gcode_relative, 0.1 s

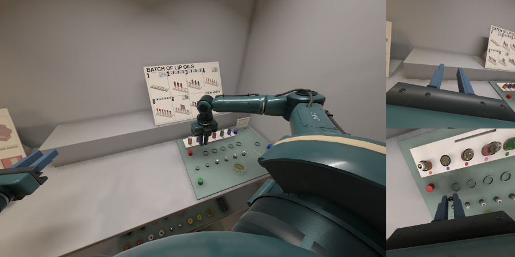R 431 -371 92, 0 1 -100, -30 -95 0, 13. L 562 141 244, 86 -50 -14, -50 -86 0, 32. Base. Head -37 38. Camera 98 -53 536, 63 -48 -61, -61 -79 0

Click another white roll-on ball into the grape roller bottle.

T1 G91 G1 X17.3 Y-6.8 Z3.7 A0.0 B0.0 C0.0 S7.3
